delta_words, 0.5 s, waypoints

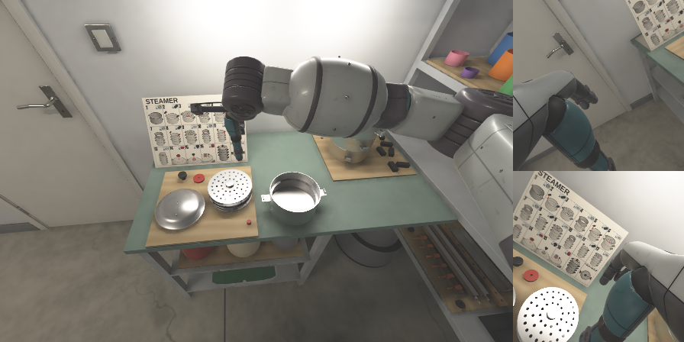R -58 401 495, 0 100 0, -13 0 99, 60, tips 21 1 153, 21 107 154, 9 55 93. L -713 419 217, 0 100 0, 14 0 -99, 119, tips 21 14 152, 30 -130 154, 6 -130 154. Base. Head -8 47. Camera 682, 0 73 68, 100 0 0

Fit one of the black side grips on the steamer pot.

R right 128 down 7 away 30 tipaway 0 close 20t501513500i501489500m500500499 L left 1 tipaway 0 B500500500
